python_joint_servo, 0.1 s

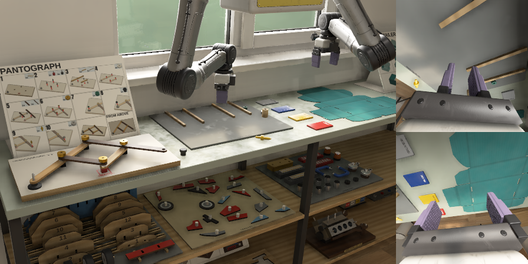R joints -36 17 35 132 33 -106 -12, 164 -447 189, 0 0 -100, 0 -100 0, 94. L joints -5 19 -57 120 6 -101 -68, 189 53 94, -1 0 -100, 79 -62 -1, 31. Torso joints 502. Base. Camera -1130 929 600, 80 -47 -38, -50 -87 2
right.servo_j([-0.621, 0.300, 0.608, 2.311, 0.582, -1.850, -0.216])
right.gripper.move(0.094)
left.servo_j([-0.087, 0.337, -0.997, 2.089, 0.113, -1.760, -1.185])
left.gripper.move(0.031)
torso.move(0.502)
base.move(0.000, 0.000, 0.000)

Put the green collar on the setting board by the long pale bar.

right.servo_j([-0.621, 0.299, 0.609, 2.310, 0.583, -1.850, -0.216])
left.servo_j([-0.070, 0.143, -0.977, 1.949, 0.016, -1.791, -1.013])
